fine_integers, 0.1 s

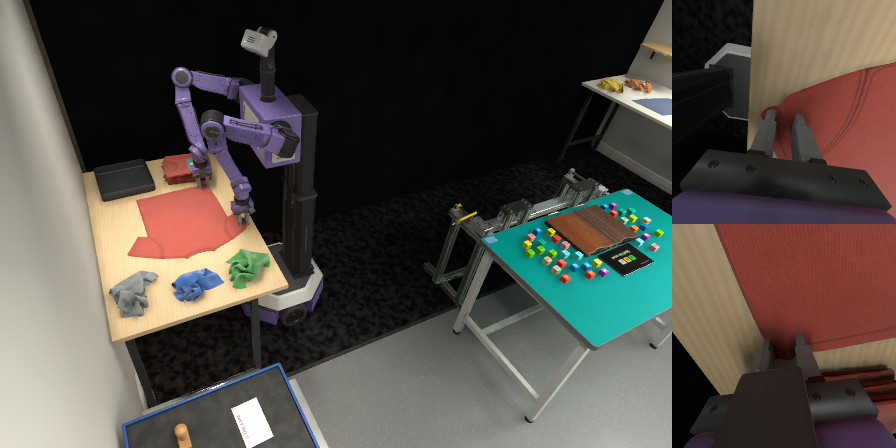R 334 -196 814, 0 0 -100, 100 -1 0, 32. L 239 154 814, 0 0 -100, 100 -1 0, 25. Base. Camera 688 1728 2219, -39 -65 -65, -89 46 8
33436,-19583,81420,22254,22142,15,3211,23930,15423,81435,22263,22133,-23,2525,0,0,0

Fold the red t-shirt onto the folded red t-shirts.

33446,-19589,81002,22253,22140,15,2416,23947,15451,81131,22267,22141,-24,2104,3,0,-2
